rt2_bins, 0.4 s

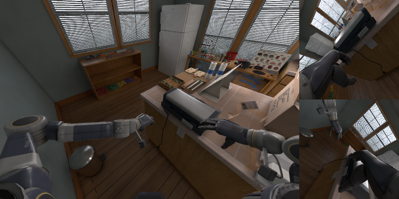R 347 -282 1140, 29 8 -95, 69 68 27, 96, tips 15 -12 123, 21 105 124, 4 106 125, -12 107 121, -28 105 102. L 472 19 1025, 30 -2 -95, -63 74 -21, 49, tips 15 -15 124, 24 -79 125, 6 -79 125, -10 -40 66, -22 -39 60. Base. Head 0 41. Camera 117 0 1566, 75 0 -66, 0 -100 0

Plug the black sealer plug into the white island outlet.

0 128 128 128 128 128 128 0 128 128 128 128 128 128 128 128 128 128 128 128 128 128 128 133 94 113 168 84 70 124 128 128 128 128 128 128 128 128 128 128 128 128 128 128 128 128 128 128 128 128
